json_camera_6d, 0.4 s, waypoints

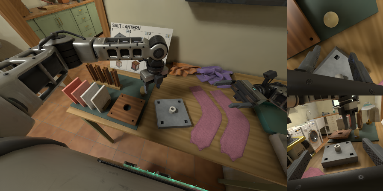R 348 -9 412, -100 5 -1, -4 -79 61, 110. L 44 -35 486, -1 59 81, 87 -39 29, 60. Base. Head 14 52. Camera 470, 0 -62 -79
{"right": {"position": [0.348, -0.009, 0.412], "rotation": [-0.017, -0.613, -0.790, -0.044, -0.789, 0.613], "gripper": 0.110}, "left": {"position": [0.044, -0.035, 0.486], "rotation": [-0.487, -0.708, 0.511, 0.873, -0.392, 0.290], "gripper": 0.060}, "base": [0.000, 0.000, 0.000], "head": [0.245, 0.906]}

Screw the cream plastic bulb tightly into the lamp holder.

{"right": {"position": [0.348, -0.009, 0.412], "rotation": [-0.017, -0.613, -0.790, -0.044, -0.789, 0.613], "gripper": 0.110}, "left": {"position": [0.000, -0.062, 0.513], "rotation": [-0.745, -0.529, 0.408, 0.667, -0.588, 0.457], "gripper": 0.060}, "base": [0.000, 0.000, 0.000], "head": [0.245, 0.906]}
